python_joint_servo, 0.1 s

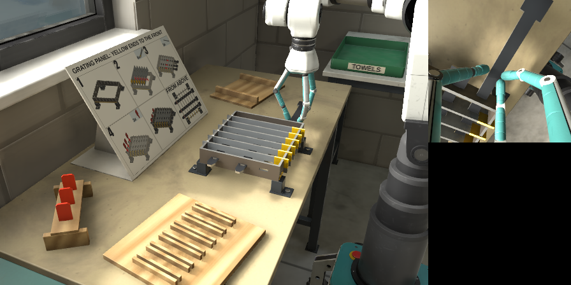R joints 94 26 -91 124 -91 92 95, 322 -10 61, -3 -4 -100, -100 -5 3, 16, tips 0 -26 199, 5 7 199, -8 7 197. Torso joints 279. Base. Camera 76 1021 569, 38 -78 -49, -90 -44 0
arm.servo_j([1.635, 0.461, -1.584, 2.168, -1.583, 1.600, 1.658])
arm.gripper.move(0.016)
arm.move_thumb(0.000, -0.026, 0.199)
arm.move_index(0.005, 0.007, 0.199)
arm.move_middle(-0.008, 0.007, 0.197)
torso.move(0.279)
base.move(0.000, 0.000, 0.000)

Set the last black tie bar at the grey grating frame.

arm.servo_j([1.662, 0.498, -1.553, 2.192, -1.546, 1.615, 1.632])
arm.gripper.move(0.023)
arm.move_thumb(0.000, -0.027, 0.199)
arm.move_index(0.011, 0.007, 0.199)
arm.move_middle(-0.013, 0.008, 0.197)
